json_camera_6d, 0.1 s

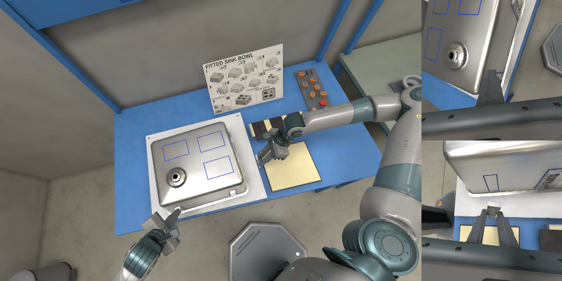R 233 93 921, -28 57 78, -7 -82 57, 25. L -135 288 787, 20 -12 97, 63 78 -4, 0. Base. Camera 1018, -13 -39 -91
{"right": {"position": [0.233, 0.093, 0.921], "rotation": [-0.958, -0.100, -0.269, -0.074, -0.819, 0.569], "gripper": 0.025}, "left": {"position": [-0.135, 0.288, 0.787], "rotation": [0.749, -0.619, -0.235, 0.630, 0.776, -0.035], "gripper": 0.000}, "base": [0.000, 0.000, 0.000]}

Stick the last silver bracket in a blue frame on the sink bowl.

{"right": {"position": [0.200, 0.100, 0.913], "rotation": [-0.899, 0.009, -0.439, -0.227, -0.866, 0.446], "gripper": 0.000}, "left": {"position": [-0.135, 0.287, 0.787], "rotation": [0.749, -0.619, -0.235, 0.630, 0.776, -0.035], "gripper": 0.000}, "base": [0.000, 0.000, 0.000]}
